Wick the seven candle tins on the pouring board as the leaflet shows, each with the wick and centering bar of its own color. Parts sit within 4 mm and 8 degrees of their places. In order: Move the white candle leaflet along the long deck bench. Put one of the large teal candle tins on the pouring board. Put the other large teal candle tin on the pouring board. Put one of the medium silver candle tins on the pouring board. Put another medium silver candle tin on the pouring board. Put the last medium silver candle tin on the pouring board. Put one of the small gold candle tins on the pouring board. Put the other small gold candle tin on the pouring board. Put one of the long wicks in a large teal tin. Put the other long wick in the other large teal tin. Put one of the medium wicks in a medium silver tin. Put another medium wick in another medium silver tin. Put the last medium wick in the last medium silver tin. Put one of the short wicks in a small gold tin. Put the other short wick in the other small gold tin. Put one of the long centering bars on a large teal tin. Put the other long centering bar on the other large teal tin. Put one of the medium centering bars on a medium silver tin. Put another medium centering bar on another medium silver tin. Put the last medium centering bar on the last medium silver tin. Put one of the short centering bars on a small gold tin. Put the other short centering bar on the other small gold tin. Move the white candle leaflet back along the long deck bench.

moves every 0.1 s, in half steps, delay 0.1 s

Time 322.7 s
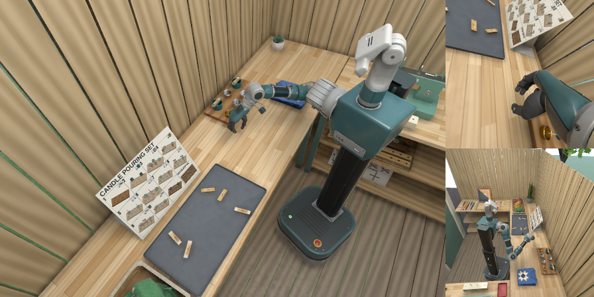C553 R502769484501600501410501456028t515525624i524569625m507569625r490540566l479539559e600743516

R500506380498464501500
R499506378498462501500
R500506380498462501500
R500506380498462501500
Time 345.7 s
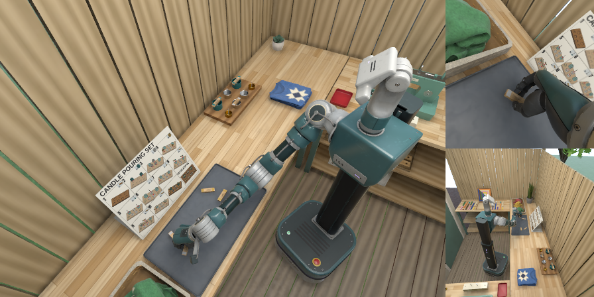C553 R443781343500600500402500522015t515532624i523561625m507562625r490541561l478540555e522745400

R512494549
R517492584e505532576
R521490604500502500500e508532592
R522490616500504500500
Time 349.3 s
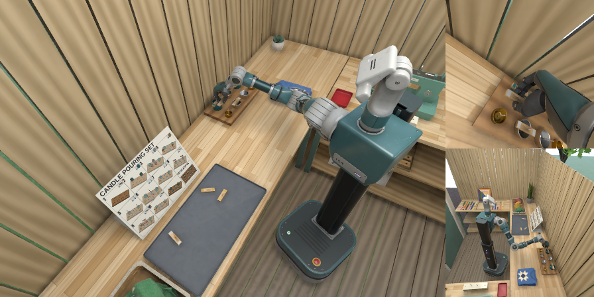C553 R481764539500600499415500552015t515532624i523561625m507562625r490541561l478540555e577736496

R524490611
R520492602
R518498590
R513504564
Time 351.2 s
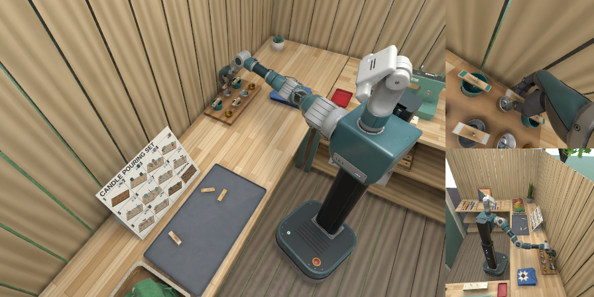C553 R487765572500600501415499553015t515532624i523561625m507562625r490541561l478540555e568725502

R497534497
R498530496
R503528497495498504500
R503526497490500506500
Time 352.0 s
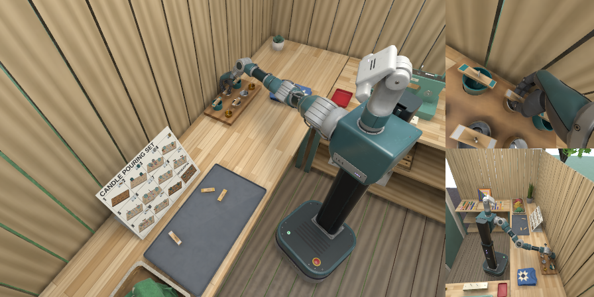C553 R487777572495600492415500553015t515532624i523561625m507562625r490541561l478540555e563727500

R501504497502500499500
R502502499506500498500
R501502497512500493500
R499506492517500489500
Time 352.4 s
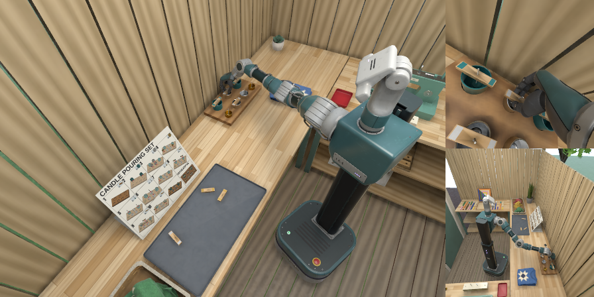C553 R487778573495600494415499553015t515532624i523561625m507562625r490541561l478540555e563727500

hold
R500500494506500498500
R500500496
hold
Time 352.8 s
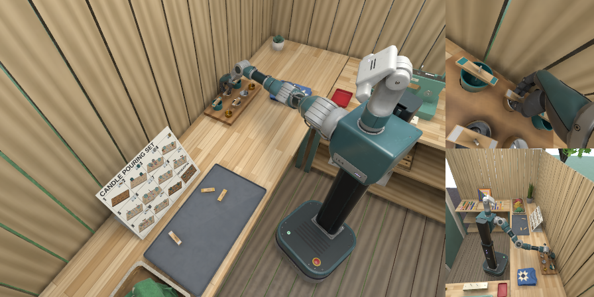C553 R486779573500600501415499553015t515532624i523561625m507562625r490541561l478540555e564729500

hold
R500498496
R500498494t501502500
Rt500501500i500499500m500499500
Rt500499500i500501500m500501500
R500498496i500502500m500502500
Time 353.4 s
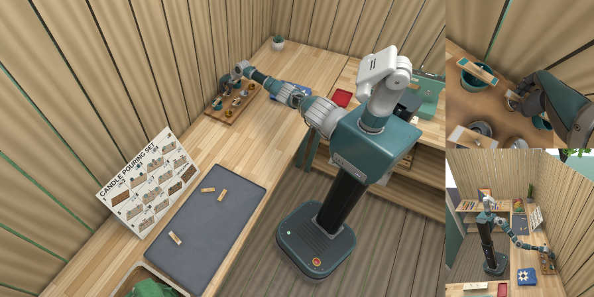C553 R486779572500600501415499553015t515531624i523561625m507562625r490541561l478540555e565729499

Rt500498500i500503500m500503500
Rt500498500i500503500m500503500
Ri500503500
Ri500503500
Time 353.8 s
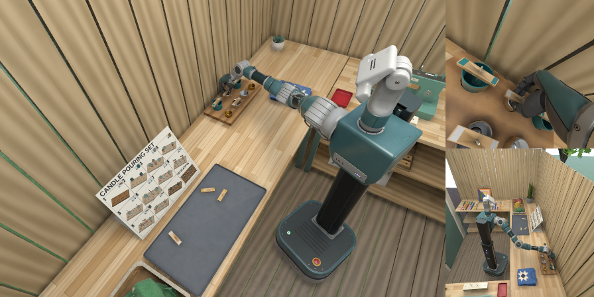C553 R486779572500600501415499553020t515529624i523563625m507565625r490541561l478540555e565729499

Rt500498500i500503501
R500492496i500503501
R500482496i501503501
R499462492
R496444484t500498500i500503500m500503500r500500502l500500501
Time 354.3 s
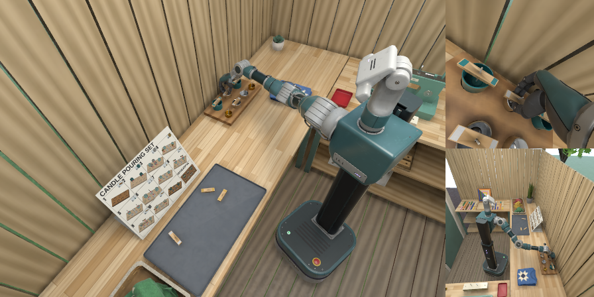C553 R486778572500600501415499553023t515528624i523566626m507565625r490541561l478540555e565729500

R490430459i500502500l500499503e524490510
R482426430t500498500r500500502e528498506
R475438402500496500500r500500502l501499503
R469458389499492498500r500500502
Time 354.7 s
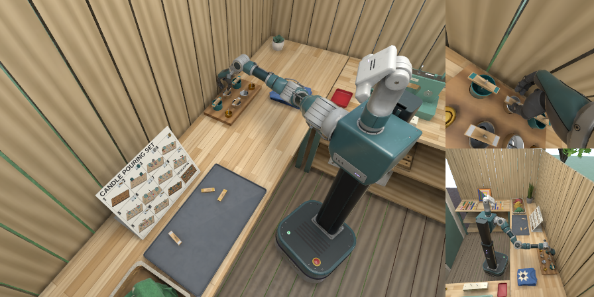C553 R484765565500600502415499553027t515526624i524568626m507568625r490541563l478540558e571728501

R467478384499486498500
R466488382498482501500r500499501
R468498381498478501500r500499501
R467500379497474499500
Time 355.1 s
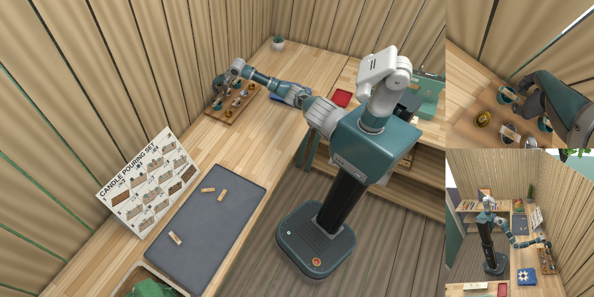C553 R478759543500600502411499546028t515526624i524568626m507568625r490541565l479539559e575732499

R466502380497472499500
R466504380498472501500e488506496
R468504381498472501500
R468502381498472501500
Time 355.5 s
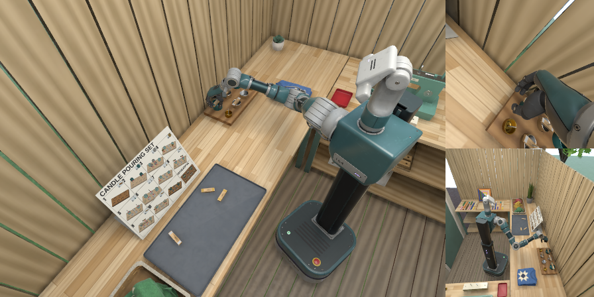C553 R472760519500600502404499529028t515526624i524568626m507568625r490540566l479539560e574735497

R468502381498474501500
R468502381500474500500
R468502381499472498500
R468502381497472499500
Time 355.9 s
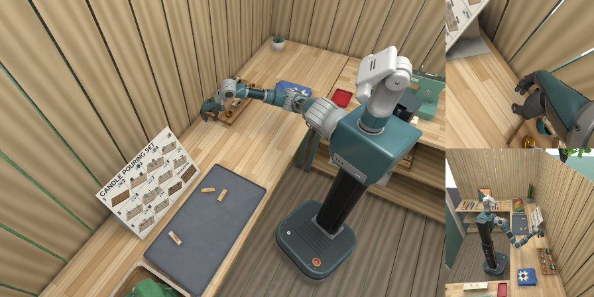C553 R465761495500600502401499511028t515526624i524568626m507568625r490540566l479539560e570736496

R469502383498472501500e453490496
R469502383498472501500e451486496
R469502383498472501500e444484495
R468502381498474501500e440484490
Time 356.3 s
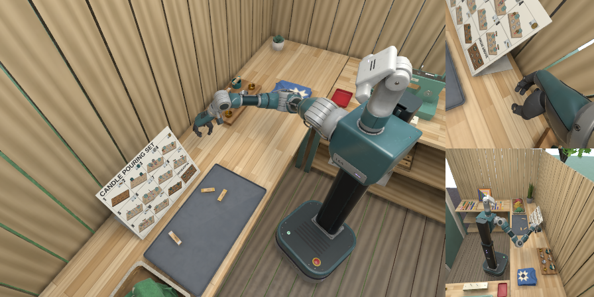C553 R459761471500600501400500491028t515526624i524568626m507568625r490540566l479539560e561734495

R468502381498474501500e434480488
R471500382498472501500
R471502382498472501500
R470502380498472501500
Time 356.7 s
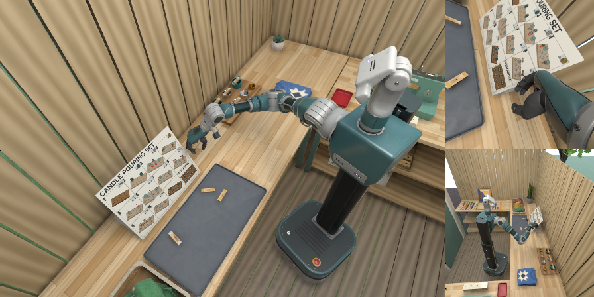C553 R452762448500600501404500472028t515526624i524568626m507568625r490540566l479539560e547730493

R470502380498472501500
R470500380498472501500
R470500380498474501500
R470500380496474502500
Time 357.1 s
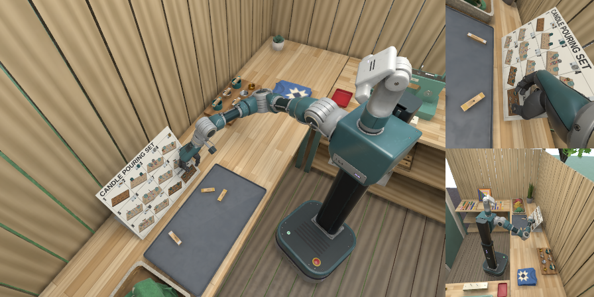C553 R446763424501600501411501454028t515526624i524568626m507568625r490540566l479539560e532724487

R471502378496472502500
R471500378499472503500
R471500378499476503500
R474500379499480503500
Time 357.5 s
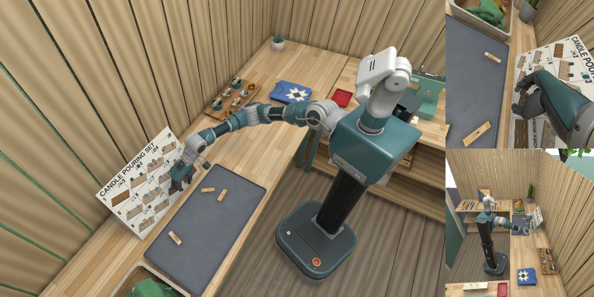C553 R439764401501600501421501439028t515526624i524568626m507568625r490540566l479539560e519730469

R474502381498484501500
R473504381498488501500
R472514384
R474524390
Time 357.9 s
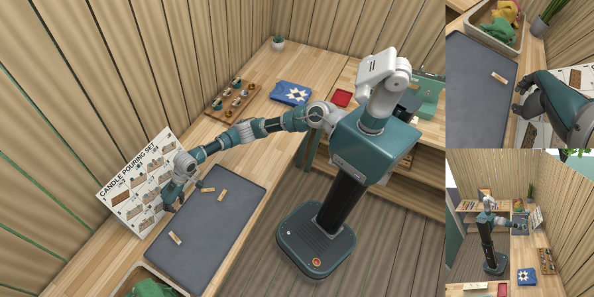C553 R433765377501600500428501430028t515526624i524568626m507568625r490540566l479539560e510733447

R481542406
R485554426
R493556457
R497542482
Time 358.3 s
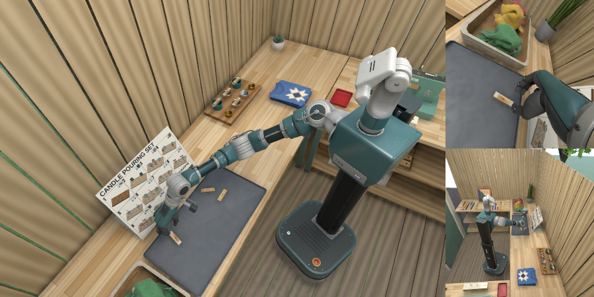C553 R428773358501600500429501429028t515526624i524568626m507568625r490540566l479539560e507733427

R502524499
hold
R504500500501500502500
hold
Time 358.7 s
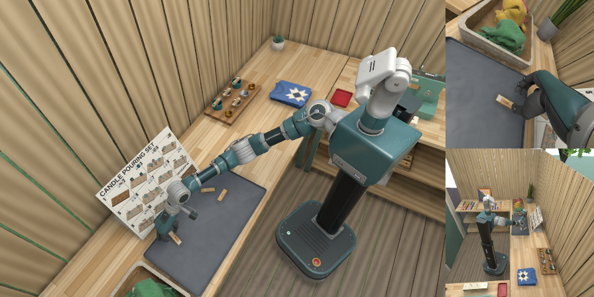C553 R427779355500600500429500430028t515526624i524568626m507568625r490540566l479539560e508734424

hold
R505516502
R509536505
R509552505
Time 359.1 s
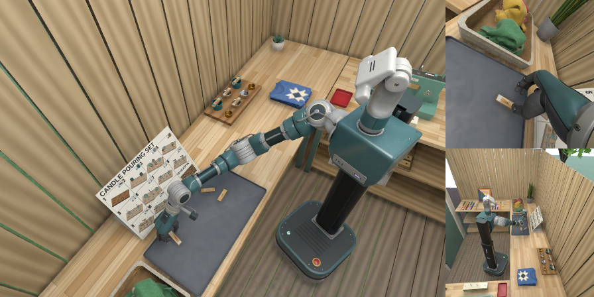C553 R427780355500600500429500430028t515526624i524568626m507568625r490540566l479539560e508734424

R506552504
R504546500
R503532501
R502514499
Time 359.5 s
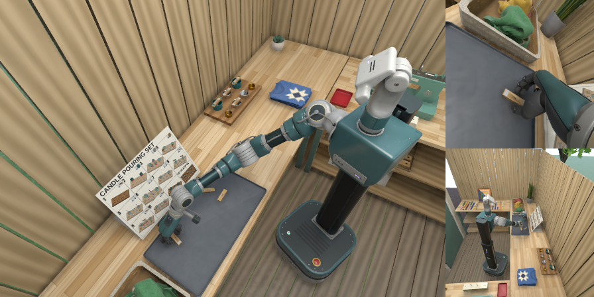C553 R428790356500600500429500430028t515526624i524568626m507568625r490540566l479539560e510737423

R503504501
hold
Ri500501500
hold
R504502500t501500501
R504498500
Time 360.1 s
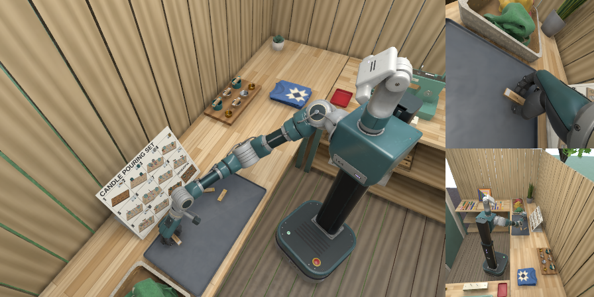C553 R428792356500600500429500430028t515525624i524568625m507568625r490540566l479539560e510737422

R504496500t500505500i500494500m500495500
Rt500510500i500489500m500489500
Rt500506500i500494500
R503496501t500505500i500494500m500495500
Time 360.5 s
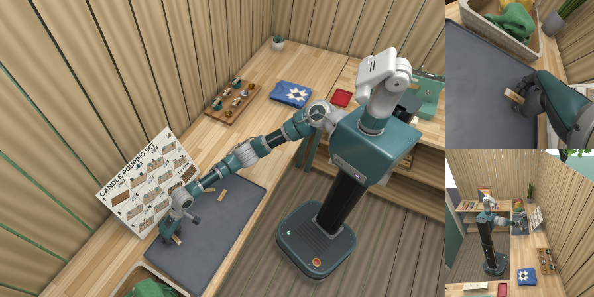C553 R428791356500600500429500430019t515530625i524563626m507563625r490540566l479539560e511737422

Rt501504498i499497499m500500499
Rt501506498m499499499r500501498l500500498
Rr500500497
Rr500500497l500500497
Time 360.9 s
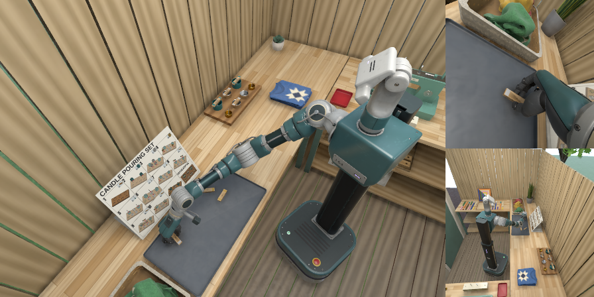C553 R428791356500600500429500430015t515531625i524561626m507561625r490540565l479539559e511737422

R504490498r500500497
R504474500
R503458501t500505499r500501498l500501499
R503446501
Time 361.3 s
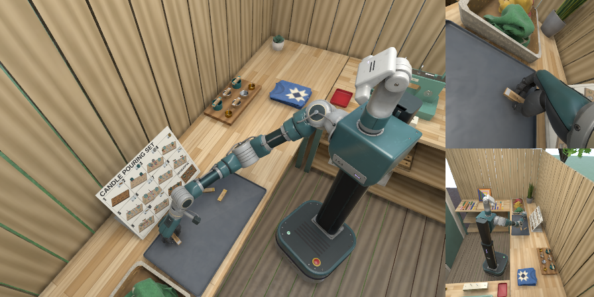C553 R428789356500600500429500430015t515531624i523561626m506561625r490540562l478539556e510737423

R502452499
hold
hold
hold
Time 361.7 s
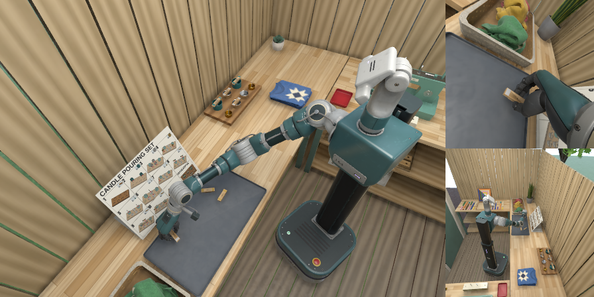C553 R428781356500600500429500430015t514531625i523561626m506561626r490541561l478540555e509735425

hold
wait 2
R505496502
R506496504
hold
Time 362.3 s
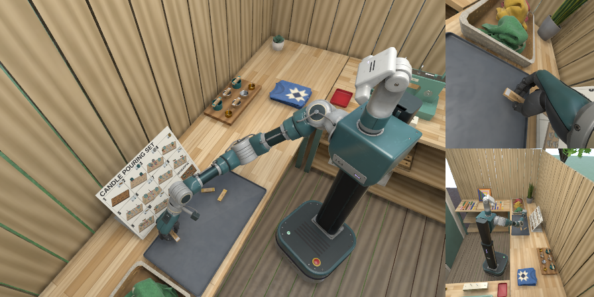C553 R428781356500600500429500430015t514531625i523561626m506561626r490541561l478540555e509735425

hold
hold
R511496521
R522494547500502500500
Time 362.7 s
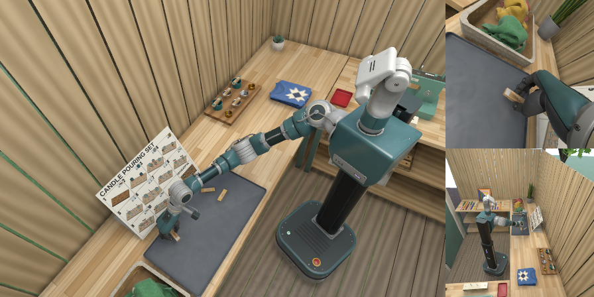C553 R428781357500600500429500430015t514531625i523561626m506561626r490541561l478540555e509736425

R533492579500506500500
R540490596500508500500
R544490607500512500500
R545490609499514498500
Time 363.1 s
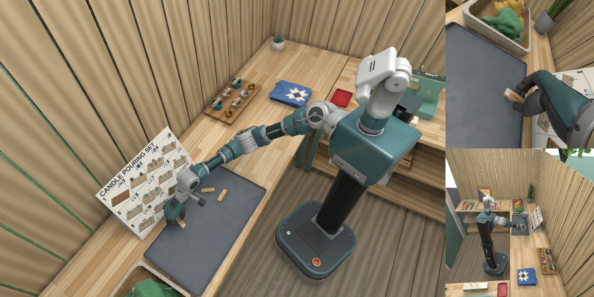C553 R435780373499600500426500433015t514531625i523561626m506561626r490541561l478540555e513739441

R545490609499518498500
R543492610499522498500
R545492609501524497500
R543490610502526499500
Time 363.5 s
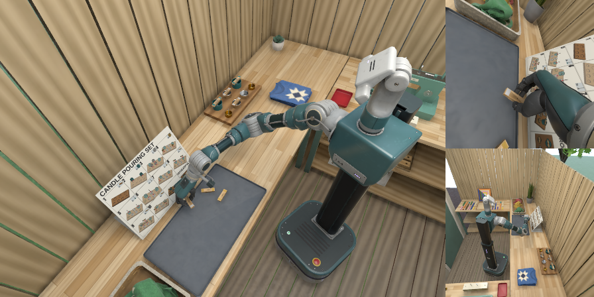C553 R443778395499600499418499443015t514531625i523561626m506561626r490541561l478540555e522738464

R545490609502526499500
R546490611500524500500
R545490609499524498500
R543490610501524497500
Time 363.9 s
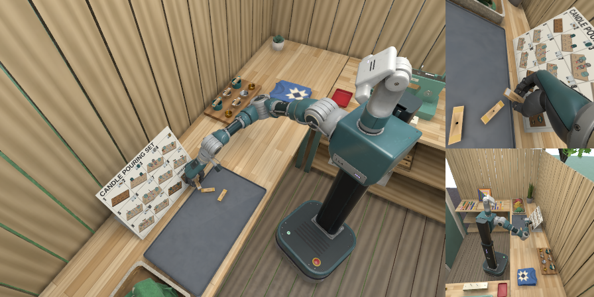C553 R452776417499600500409499458015t514531625i523561626m506561626r490541561l478540555e532730484

R543490610502524499500
R545490609502524499500
R546490611502524499500
R544490612502524499500
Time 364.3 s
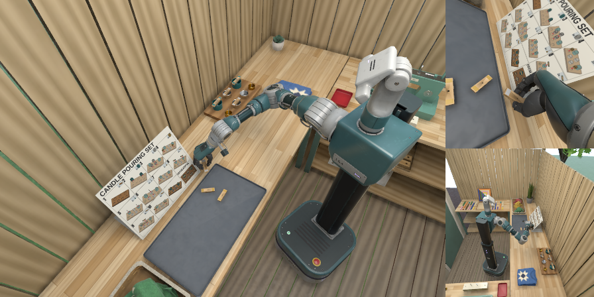C553 R461774438499600499404499473015t514531625i523561626m506561626r490541561l478540555e548725496

R547490613502526499500
R546490611502526499500
R546492611502524499500
R545492609502524499500
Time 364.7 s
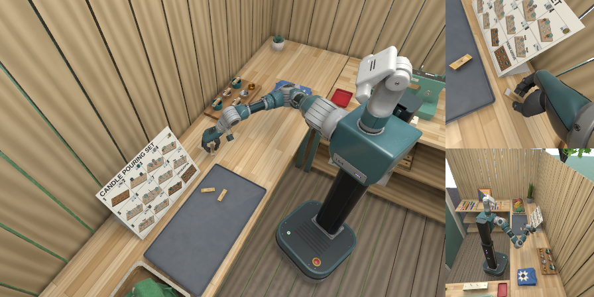C553 R470771460499600500401499490015t514531625i523561626m506561626r490541561l478540555e567729500

R545492609502524499500e573518494
R546490606502524499500e565526484
R545492605501524497500e559520484
R544492605501524497500e549520482
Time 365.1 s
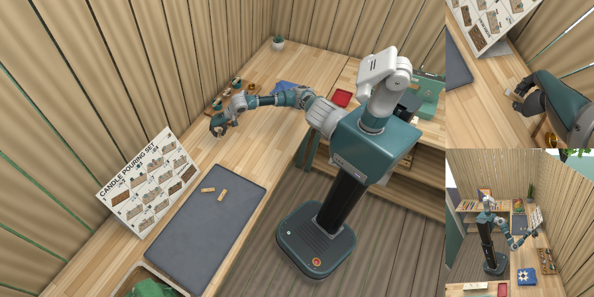C553 R478769482499600500400499506015t514531625i523561626m506561626r490541561l478540555e583732499

R544492605502524499500e541524479
R544492605502524499500
R544490605502524499500
R544488605502524499500e520506492
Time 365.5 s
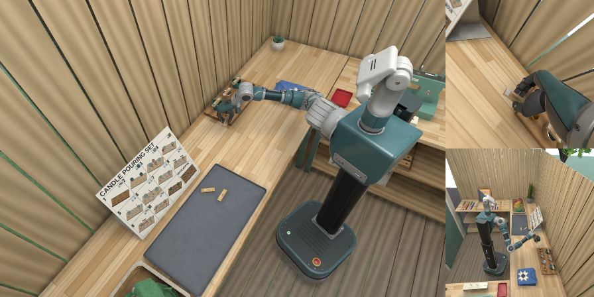C553 R487768504500600500403500523015t514531625i523561626m506561626r490541561l478540555e592736495

R544490605500524500500e511518485
R543490604500524500500e507510491
R543490604502522499500
R543490604502522499500
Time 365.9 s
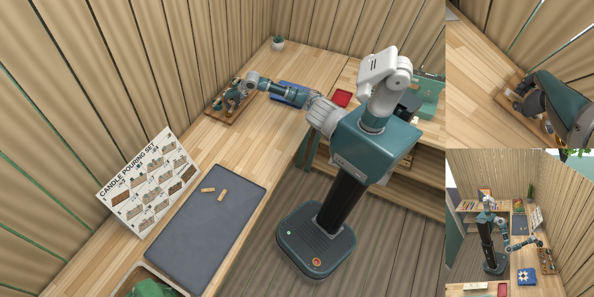C553 R496766526500600500408500539015t514531625i523561626m506561626r490541561l478540555e596738493

R544490605502518499500
R544488605502514499500e484500504
R543488604503510501500e476500505
R541490600
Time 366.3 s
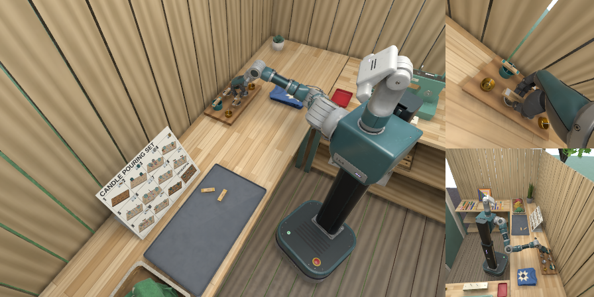C553 R505764548500600500413500549015t514531625i523561626m506561626r490541561l478540555e596735495

R540492596502504499500
R534498583
R524506559
R514512533
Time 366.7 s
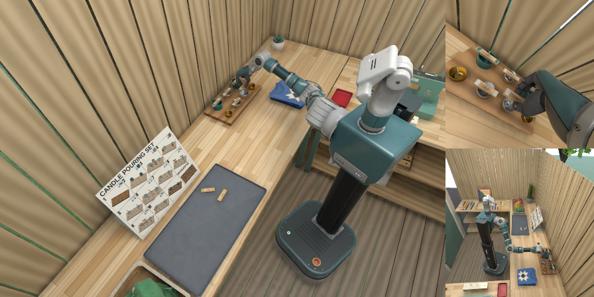C553 R512763567500600500414500551015t514531625i523561626m506561626r490541561l478540555e593731498

R507510512
hold
hold
hold
hold
